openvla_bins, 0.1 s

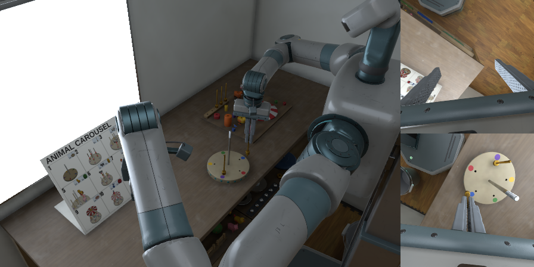R 190 21 1420, 1 77 64, -96 -17 21, 4. L -111 180 828, 1 77 64, 6 63 -77, 128. Base. Camera 1818, -1 -77 -63

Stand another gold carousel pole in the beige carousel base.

121 137 122 128 128 129 0 127 129 128 128 128 128 255 128 128 128
